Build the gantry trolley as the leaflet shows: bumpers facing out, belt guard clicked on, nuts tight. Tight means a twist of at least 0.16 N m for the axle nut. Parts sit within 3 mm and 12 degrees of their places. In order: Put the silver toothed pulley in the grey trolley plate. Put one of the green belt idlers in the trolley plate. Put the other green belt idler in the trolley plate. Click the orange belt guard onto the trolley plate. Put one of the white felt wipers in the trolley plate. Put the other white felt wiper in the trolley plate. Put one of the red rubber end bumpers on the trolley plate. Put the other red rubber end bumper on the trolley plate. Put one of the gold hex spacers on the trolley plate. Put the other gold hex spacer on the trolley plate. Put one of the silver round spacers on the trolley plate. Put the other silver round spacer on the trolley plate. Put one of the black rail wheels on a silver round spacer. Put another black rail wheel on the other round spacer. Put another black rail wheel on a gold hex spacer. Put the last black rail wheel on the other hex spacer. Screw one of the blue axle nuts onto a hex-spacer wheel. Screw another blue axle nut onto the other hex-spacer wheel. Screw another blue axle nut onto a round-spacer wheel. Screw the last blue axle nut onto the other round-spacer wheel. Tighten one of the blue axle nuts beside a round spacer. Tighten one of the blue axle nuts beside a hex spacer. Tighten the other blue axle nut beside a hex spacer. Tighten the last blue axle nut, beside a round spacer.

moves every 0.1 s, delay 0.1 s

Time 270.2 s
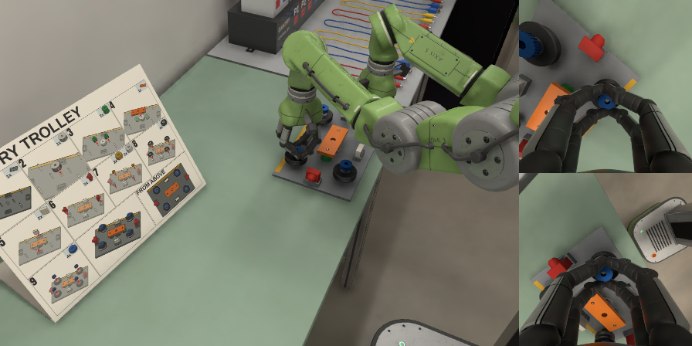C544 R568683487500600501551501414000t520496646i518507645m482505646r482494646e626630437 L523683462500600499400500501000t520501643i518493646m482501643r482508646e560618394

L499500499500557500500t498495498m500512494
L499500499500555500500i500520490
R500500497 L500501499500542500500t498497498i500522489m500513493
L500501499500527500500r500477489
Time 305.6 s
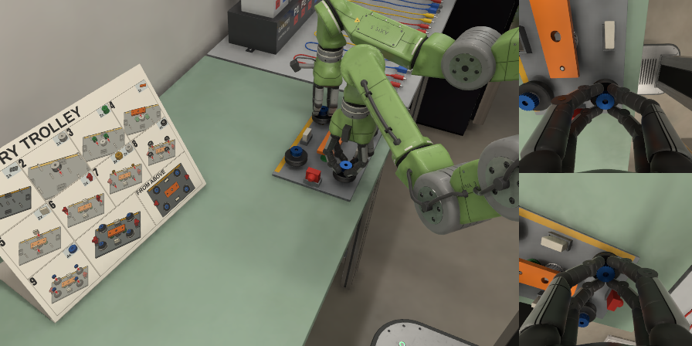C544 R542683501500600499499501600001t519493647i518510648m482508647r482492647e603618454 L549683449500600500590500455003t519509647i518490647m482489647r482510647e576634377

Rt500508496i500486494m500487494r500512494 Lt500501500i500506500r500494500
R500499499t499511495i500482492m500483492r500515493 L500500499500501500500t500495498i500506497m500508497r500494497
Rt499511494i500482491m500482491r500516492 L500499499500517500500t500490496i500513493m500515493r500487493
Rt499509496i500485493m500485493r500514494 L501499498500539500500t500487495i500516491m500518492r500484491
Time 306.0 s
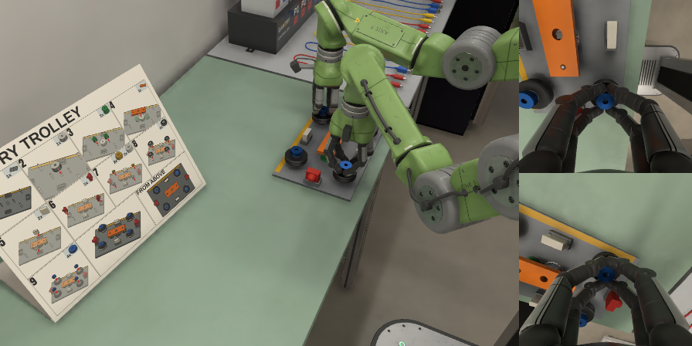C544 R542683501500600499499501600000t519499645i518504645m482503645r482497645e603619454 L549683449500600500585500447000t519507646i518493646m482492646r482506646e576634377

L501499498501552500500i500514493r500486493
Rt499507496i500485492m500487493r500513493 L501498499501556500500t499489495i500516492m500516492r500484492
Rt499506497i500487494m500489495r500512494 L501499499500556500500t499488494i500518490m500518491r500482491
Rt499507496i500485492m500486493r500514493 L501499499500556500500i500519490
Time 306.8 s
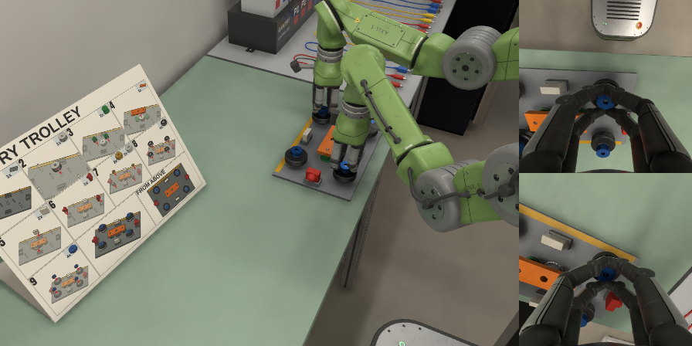C544 R542683501500600499499501600000t520499645i518505646m482502645r482497646e603619454 L549683449500600500449500414000t519502644i518496645m482495645r482506646e576633377

Ri500481490m500484491 L501499498500556500500
Rr500517491 L501499498500556500500
Rt499509496 L500499498500556500500
L500499498500556500500
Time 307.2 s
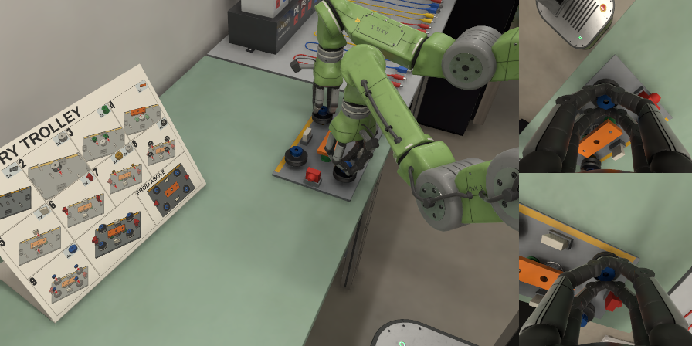C544 R542683501500600499499501600000t520499645i518506647m482502645r482497646e603619454 L549683449501600499400500490000t519502645i518496645m482495646r482506646e576631377

Rt499508496i500481490r500516491 L500499498500555500500
Rt498506497i500484492m500488494r500513493 L500499498500555500500
L500499499501556500500
Rt498507496i500483491m500486493r500514492 L500499499501556500500
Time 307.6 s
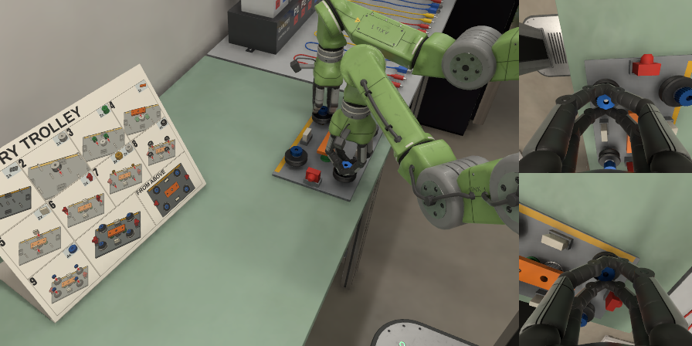C544 R542683501500600499499501600000t520499645i518506647m482502645r482497646e603619454 L549683448500600499426501567000t519502645i518496645m482495646r482506646e576630376

Rr500514493 L500499499500556500500
Rr500515493 L500499499500554500500
Rt499509496i500481490m500484492r500516492 L501499499500524500500t499495497i500513494m500514493r500485493
Rt499508496m500485492 L501499499500481500500t499504500i500501498m500502498r500497497
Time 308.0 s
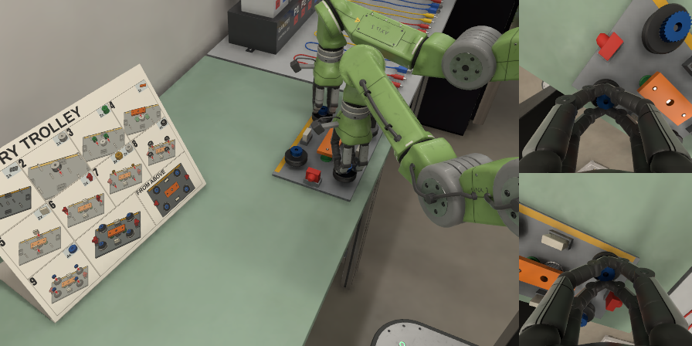C544 R542683501500600499500501600000t520499645i518506647m482502646r482497646e603618454 L549683448500600499481501598000t519502645i518496645m482495646r482506646e576629377

Rt499507497i500483492m500487493r500514493 L501499499501455500500t499513502i500489501m500491500r500509500
Rt499505498i500486494m500489495r500511495 L501499499501447501500t499515502i500485502m500488501r500512501
Ri500485493r500511494 L501498499500446500500t499515502i500484502m500488501r500513501
Rt499503499i500488495m500492496r500509496 L500499499500447500500t500508501i500490501m500492501r500509501
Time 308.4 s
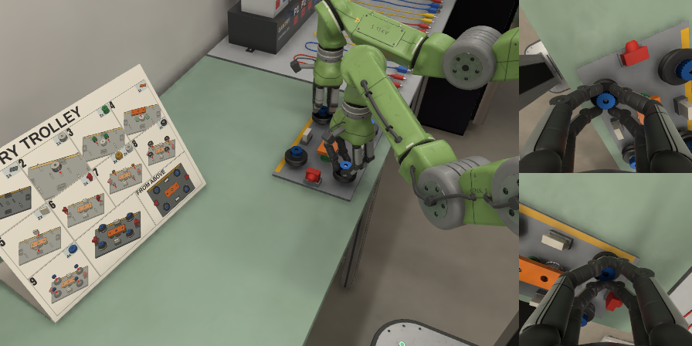C544 R542683501500600499499501600000t520500645i518506647m482502646r482497646e603618454 L550683448500600500421500561017t518517646i518484646m482484646r482516646e576630376

Rt499501499i500492496m500495497r500506497 L500499499500448500500t500501500i500497500m500497500r500503500
Rr500506498 L501500498500448500500i500501500m500500501r500499500
Ri500491496m500494498r500507497 L500499498500448500500m500501500
Rt499505497i500486493m500489495r500512494 L500499499500447500500t500499500i500501500r500499500
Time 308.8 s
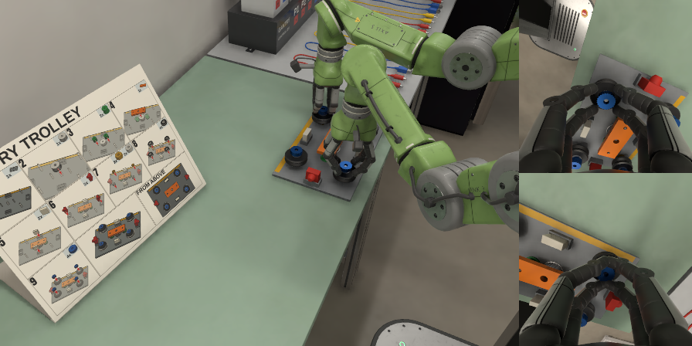C544 R542683501500600499500501600000t520499645i518505647m482502646r482496646e603618454 L549683449500600500401500488021t518518647i518482646m482482647r482518646e576631377

L500499499500447500500t500495500i500504500m500506500r500496500
Rt499505498m500490495 L500499499500448500500i500504500m500505500r500496500
Rt499507497i500483492m500487493r500515493 L500499499500448500500t500495500i500505500m500505500r500496500
Rr500514493 L501500499500448500500t500495500i500505500m500506500r500496500
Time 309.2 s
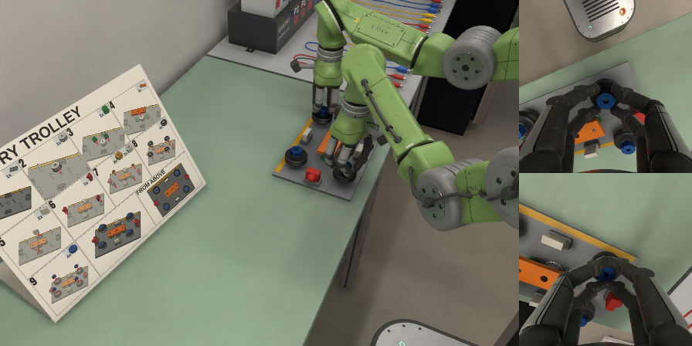C544 R542683501500600499500501600000t520499645i518506647m482502646r482497646e603618454 L549683449500600500431500427013t518514647i518485646m482486647r482515646e576632377

Rt499504498i500487494m500491495r500510495 L501500498500463500500t500495500i500505500m500505500r500496500
Rt498502499i500489495m500493497r500508496 L500500498501485500500t500495500i500505500m500506500r500496500
Rt498503498i500488494m500492496r500510495 L500499499501497500500t500495500i500505500m500500499r500495500
Rt499505498i500486493m500490495r500511495 Lt500495500i500505500r500495500
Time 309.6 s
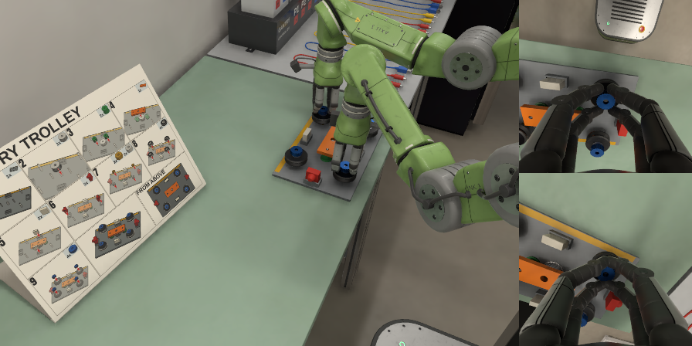C544 R542683501500600499499501600000t520499645i518506647m482502646r482497646e603618454 L549683449500600500468500405003t518509647i518490647m482491647r482511647e576633377

R500499498500501500500m500489495r500512494 L501499499500501500500i500502500r500501500
R501499499500517500500t499506497i500484492m500488494r500513493 L501500498500518500500t500496497i500506497m500509497r500494497
R501499499500540500500t499503499i500488495m500491496r500509496 L501500498500541500500t500491495i500513493m500517494r500486493
R501499499500554500500i500489495m500492496r500508496 L501500498500555500500t500488493i500519490m500522490r500479490
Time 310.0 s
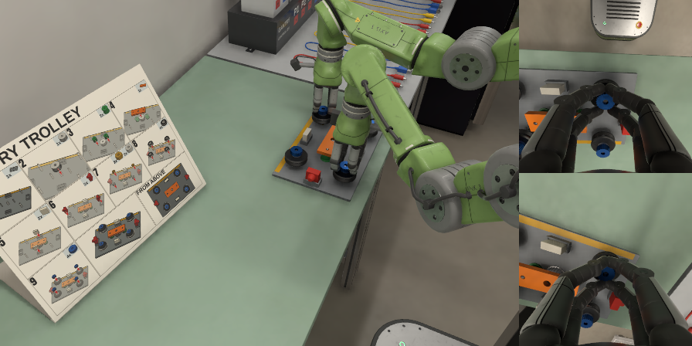C544 R542683501500600499518501598000t520499645i518505647m482502646r482497646e603619454 L549683449500600500451500413000t519505646i518492646m482491646r482510646e576633377

R501499499500557500500i500489495m500492496r500509496 L501501498500558500500
R501499498501557500500t498502499i500492496m500495498r500506497 L501500498500559500500m500518491
R501499498501557499500 L500499498500559500500
R501499498500558500500 L500500498500559500500
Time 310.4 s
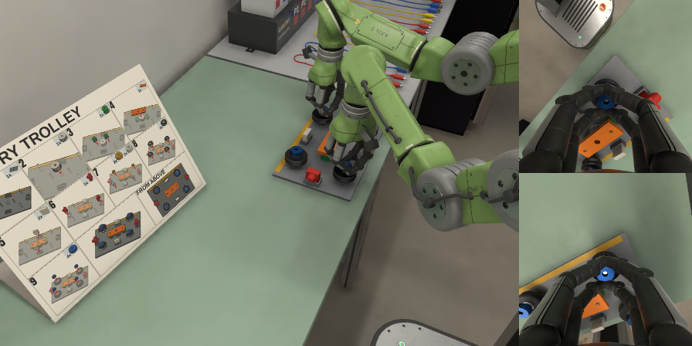C544 R542683501500600500591500542000t520498646i518505647m482502646r482496646e603622454 L550683449501600500400500492000t520501644i518496645m482496645r482507645e576631377

R501499498500558500500t499504498i500491496m500493497r500508497 L500500498500559500500e499500500
R501499497500557500500t499505498i500490495m500492496r500509496 L500499498500559500500
R501499497500557500500 L500499498500559500500
R501499498500557500500t499504498i500492496m500495497r500508496 L499499499500558501500i500519490
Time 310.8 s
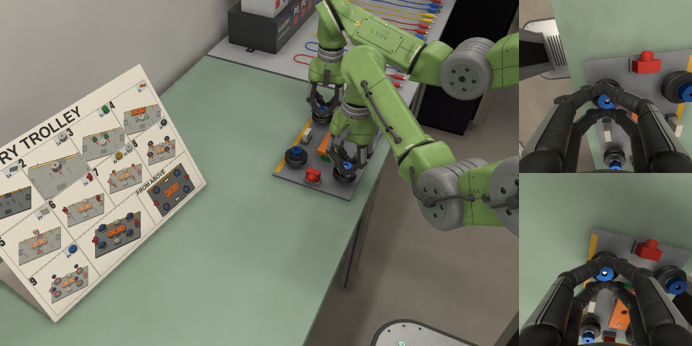C544 R542683500499600500591501459000t520497646i518504647m482502646r482495647e603625454 L550683448500600499430501572000t520500643i518492646m482499644r482507645e576631377

R501499498500556500500i500493497 L500500499501559500500t498493497
R501499498500540500500t498505497i500491496m500494497r500509496 L500500499500559500500
R501499498500518500500t498508496i500488494m500490495r500513494 L500500499500559500500r500481491
Rt499509496i500487493m500489495r500515493 L500500499500548500500i500523489
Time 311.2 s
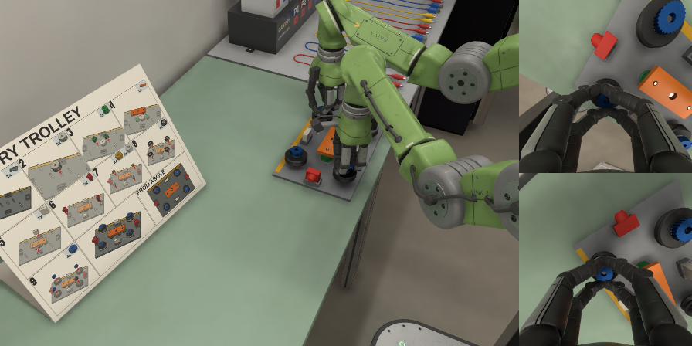C544 R541683500499600501554501416000t520496646i518504647m482501645r482495647e603627454 L549683448500600499510501599000t520498643i518489647m482501643r482508646e576629376

Rt499510495i500486493m500489494 L501500499501532500500
Rt499509496i500487494m500490495 L501500501501523500500r500480490
Ri500488494r500514493 L501500501500520500500m500512494
L501500500500520500500
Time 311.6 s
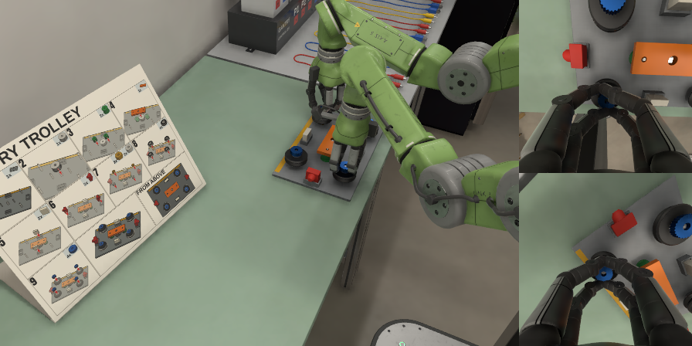C544 R541683500500600501553501415000t520496646i518504647m482501645r482494647e603627454 L549683448499600500548501588000t520499643i518490647m482501643r482508646e576628376

Rt498508497i500489495m500492496r500513494 L501500499500520500500t498494497
R501499499 L501500499500531500500
Rt499507497i500490495m500493497r500512495 L501501500500546500500
Rt499505497i500493496m500496498r500509496 L502501501500545499500t498495498i500525488r500478489
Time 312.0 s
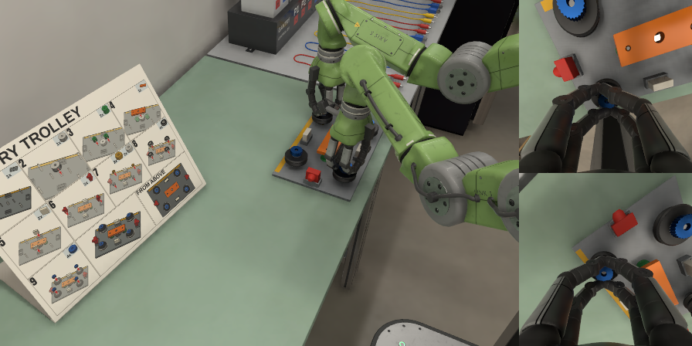C544 R541683500500600501554501416000t520496647i518504647m482502645r482494647e603626454 L548683448499600500583501556000t520497642i518489648m482502643r482509647e576627376

Rt499504498i500494497m500497499r500507497 L503501500500532499500m500511494
Rt499505498i500492497m500495498r500509496 L501501500500523500500
Rt499508496i500488494m500490495r500514493 L502501500500521500500m500511494r500477489
Rt498506497i500490496m500493497r500511495 L502501500500520500500
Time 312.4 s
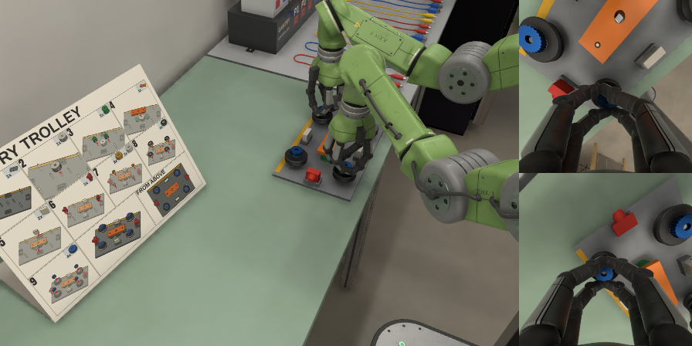C544 R541683500500600501554501416000t520496647i518504647m482502646r482494647e603626454 L548683448499600500597501522000t521496642i518488648m482503643r482511648e576626376

Rt498505498i500492496m500495498r500509496e499499500 L503501500500519499500i500526487m500512494e500502501
Rt498506497i500490495m500493497r500512495 L503501500500514500500r500476488
Rt499505498i500492496m500495498r500509496 L501499499500499500500
Ri500493497m500496498 L501500499500494500500t497496498r500475487
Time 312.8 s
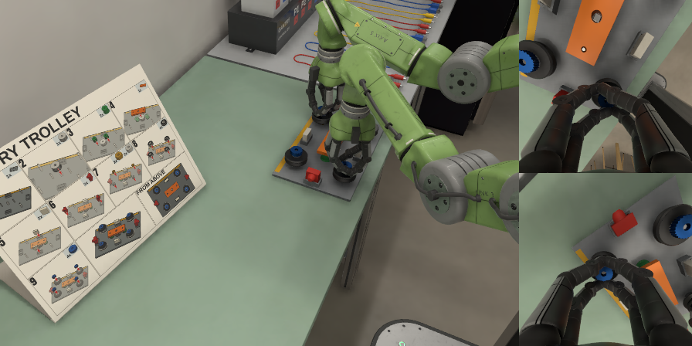C544 R541683500500600501554501416000t520496647i518504647m482501646r482494648e603626454 L548682448499600501600501504000t521497643i518488648m482503643r482512648e576626376

hold
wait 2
R502499499
R502499499500499500500t499501498i500497497m500499499r500505497
R502499500t499494499i500505498m500507500r500497498
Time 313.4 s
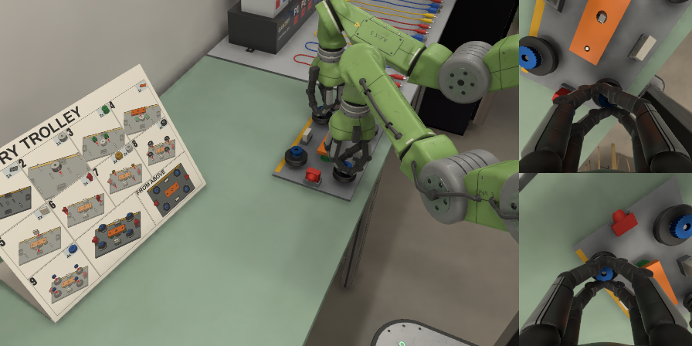C544 R541683500500600501554501416000t520496647i518504647m482502646r482494647e603626454 L548682448499600500600501506000t521497643i518489648m482503643r482512648e576626376

R502499500500496500500t499488500i500512500m500514501r500490499
R502498500500480500500t499487501i500514501m500516502r500489500
R502498500501463500500t499489501i500512501m500514501r500489500
R501499500501455500500t499495500i500505500m500506500r500492500
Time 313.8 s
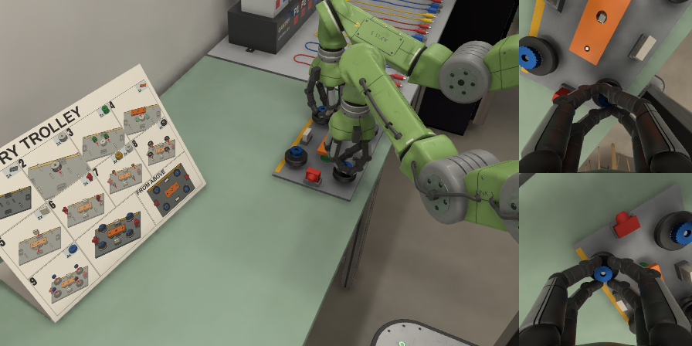C544 R542683500500600500570501429015t519484647i518515646m482514647r482485646e604626454 L548682448499600501600501506000t521497643i518489648m482503643r482512648e576626376

R500499500500453500500t500499500i500501500m500502500r500497500
R500499500500452500500t500502500m500499500r500501500
R501499500500452500500t500503500i500498500m500498500
R501499500500452500500t500505500i500495500m500495500r500504500
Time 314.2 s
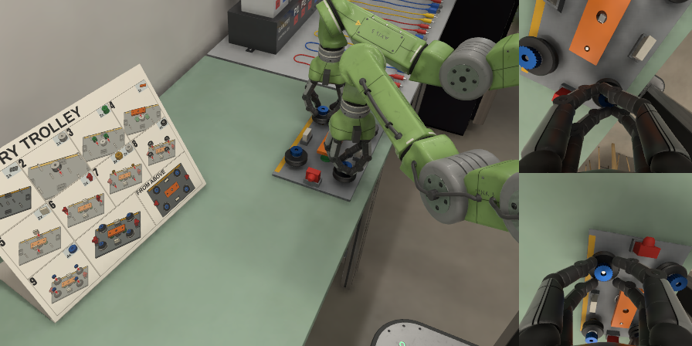C544 R542683500499600500600501492020t519482647i518518646m482518646r482481646e603624454 L548682448499600500600501506000t521497643i518489648m482503643r482512648e576626376

R501499499500451500500t500505500r500504500
R501500499500452500500t500505500i500495500m500495500r500504500
R501500499500455500500t500505500i500495500m500495500r500504500
R501499499500472500500t499500500i500495500m500495500r500504500
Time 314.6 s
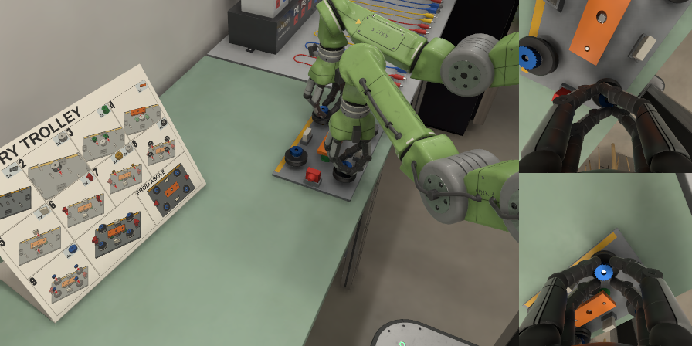C544 R543683501500600500580500560010t519487647i518513646m482513647r482485646e603622454 L548682448499600500600501506000t521497643i518489648m482503643r482512648e576626376

R501499499500490500500i500495500m500495500r500504500
Ri500495500m500495500r500504500
Ri500500499m500495500r500504500
R501500498500505500500i500501499r500504500
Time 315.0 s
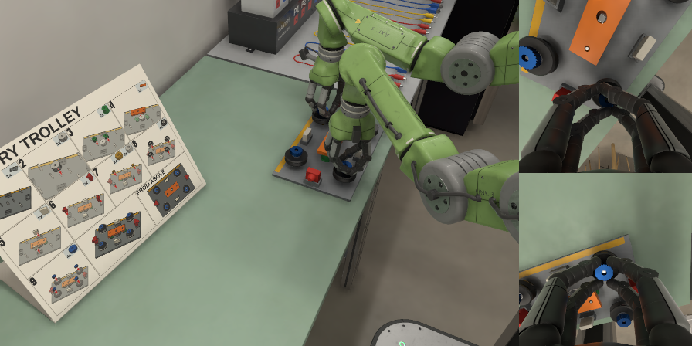C544 R543683501500600500569500573007t518486647i518509647m482508647r482489646e603621454 L548682448499600500600501506000t521497643i518489648m482503643r482512648e576626376

R501500498500524500500r500505500
R501499498500545500500t500501500r500505500
R501499498500555500500t500506497i500492497m500492496r500507496
R500499499500557500500t500513495i500485494m500484492r500513493
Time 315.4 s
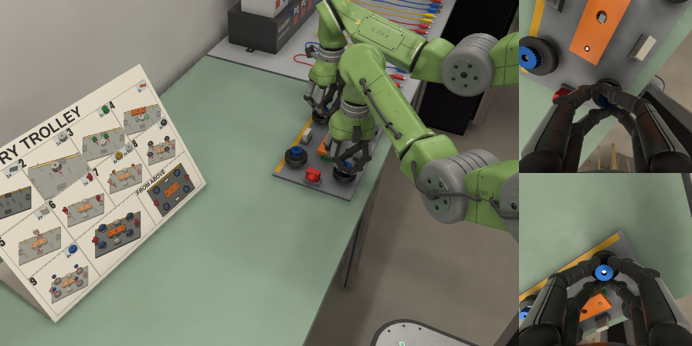C544 R542683500499600500594501535009t518485647i518511646m482506647r482493647e603623454 L548682448499600500600501506000t521497643i518489648m482503643r482512648e576626376

R500500499500557500500t500516493i500480491m500479489r500518490
R500500498500557500500t500513494m500480489
R500499498501557500500t500511495m500480489
R500499498501557500500t500509496i500489494m500485492r500513493
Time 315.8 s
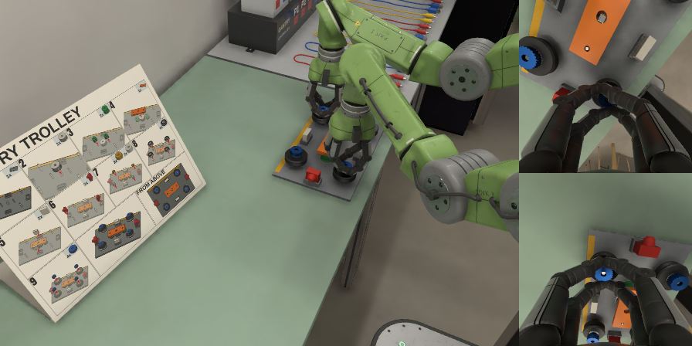C544 R542683500500600500588501453000t519491645i518503644m482503646r482497645e603626454 L548682448499600500600501506000t521497643i518489648m482503643r482512648e576626376

R500499498500557501500t500511496i500488494m500481491r500514493
R499499500500557501500t499509496i500489494m500479489r500515492
R500499501500557500500t499511495
R500500500500555500500i500489494
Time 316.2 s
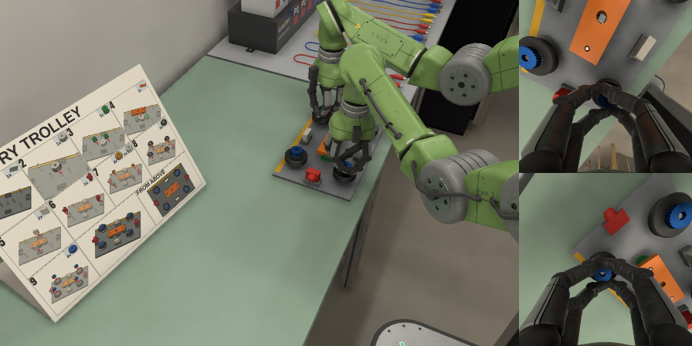C544 R541683500499600501533501406000t520492645i518500643m482507648r482499644e603627454 L548682448499600501600501506000t521497643i518489648m482503643r482512648e576626376

R501500500500485500500 L501500499500500500500
Rr500511495
Ri500488494 L501500499r500476488
Rr500513494 Lm500512493
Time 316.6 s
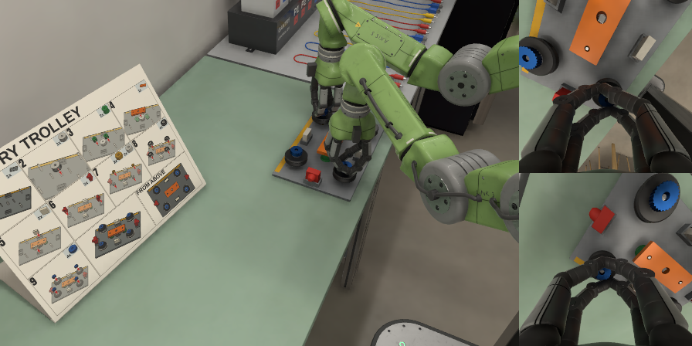C544 R541682500499600501525501403000t520497643i518503644m482508648r482499643e603627454 L548682448499600501600501506000t520497643i518489648m482503643r482509647e576626376

Rm500474487
R501504501t499506497i500485492m500475487r500512494
R502506501t499500500i500493496m500485492r500503498
R502507501500499499500t499491502i500506500m500500496r500490502
R502507502t499486504i500513502m500508498r500483504
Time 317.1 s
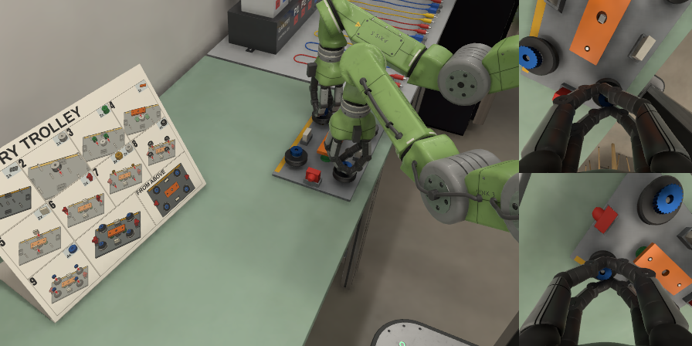C544 R541682500499600501525501403000t520497642i518504644m482509648r482500642e603627454 L548682448499600501600501506000t520497643i518489648m482502643r482509647e576626376

R502507502500492499500t499484505i500514503m500508499r500481506
R502506502500470499500t499482505i500511502r500478507 Li500526487
R503505502500451499500t498487503i500504501r500475508
R503502500500443500500t499495501
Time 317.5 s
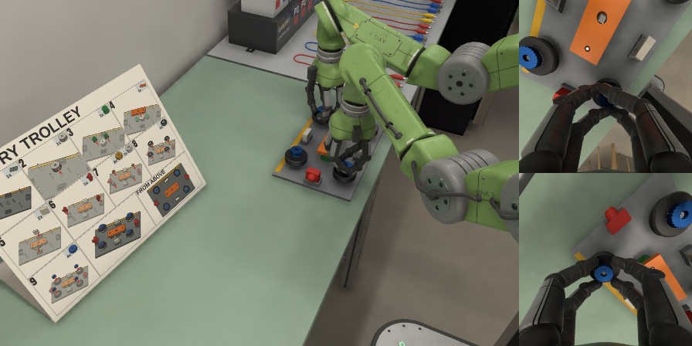C544 R541683501500600501560500420021t519480647i518517647m482516646r482482647e603627454 L548682448499600501600501506000t520497643i518489648m482502643r482509647e576626376

R503502499500441500500t499504500i500496500m500496500r500502501
R502502498500441500500i500495500r500505500
R501502499500440499500t500507499i500495500m500495500r500507499
R502502499500440499500t501506500i500495500m500495500r500507499
